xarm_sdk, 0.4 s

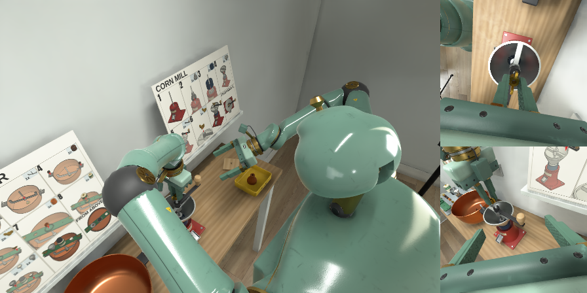R 454 -152 297, 54 70 -47, 79 -61 0, 109. L 500 18 255, 0 0 -100, 99 11 0, 17. Base. Camera 32 344 954, 49 -57 -66, -76 -65 0
right.set_servo_cartesian([454.2, -151.8, 297.2, -179.6, -62.2, 51.8])
right.set_gripper_position(839)
left.set_servo_cartesian([499.8, 17.8, 255.0, 179.7, 0.1, 96.2])
left.set_gripper_position(130)
base.move(0.0, 0.0, 0.0)

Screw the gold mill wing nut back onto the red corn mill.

right.set_servo_cartesian([454.3, -152.0, 297.2, -179.6, -62.2, 51.8])
left.set_servo_cartesian([500.5, 18.0, 250.1, 179.6, 0.3, 96.3])
left.set_gripper_position(0)
base.move(-0.1, 0.1, 0.0)
